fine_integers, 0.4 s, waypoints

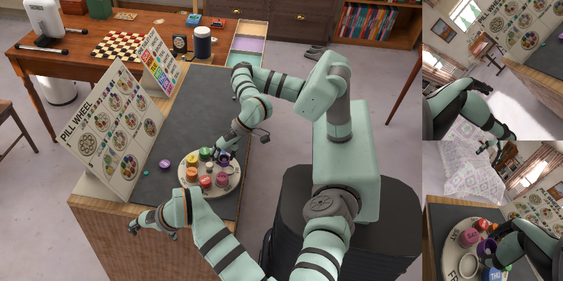R 428 34 92, 1 1 -100, 85 52 2, 30, tips 13 17 104, 18 60 105, 3 61 105. L 541 360 150, 0 -1 -100, -100 0 0, 81, tips 13 11 103, 18 -87 105, 3 -89 105. Camera 325 713 881, 15 -68 -72, -98 -22 1
42819,3435,9173,15356,27336,262,3019,1276,1740,10436,1807,5969,10506,298,6069,10522,54051,36013,15021,22114,-22196,81,8060,1263,1055,10315,1784,-8729,10486,334,-8928,10537

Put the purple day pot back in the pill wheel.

41397,2031,6012,15228,27392,62,1543,1377,3088,10137,1706,5218,10356,380,5565,10367,54036,36029,14954,22118,-22193,72,8060,1267,1062,10292,1787,-8938,10478,337,-8949,10534
